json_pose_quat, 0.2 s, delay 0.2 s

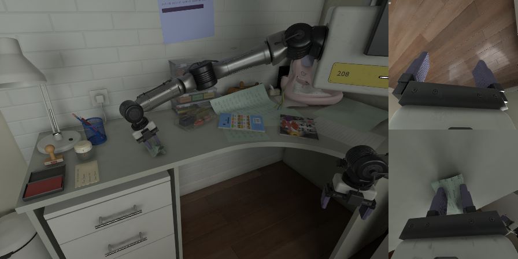R 358 -712 775, -31 24 -92, -72 58 39, 30. L 379 -7 731, 0 0 -100, 0 100 0, 94. Camera 978 -250 1263, -80 -35 -49, -40 92 0
{"right": {"position": [0.358, -0.712, 0.775], "rotation": [0.089, 0.424, -0.884, -0.179], "gripper": 0.030}, "left": {"position": [0.379, -0.007, 0.731], "rotation": [0.001, 0.000, -1.000, 0.000], "gripper": 0.094}}

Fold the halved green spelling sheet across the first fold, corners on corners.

{"right": {"position": [0.354, -0.707, 0.768], "rotation": [0.024, 0.429, -0.901, -0.054], "gripper": 0.028}, "left": {"position": [0.379, -0.006, 0.731], "rotation": [0.000, 0.001, -1.000, 0.000]}}
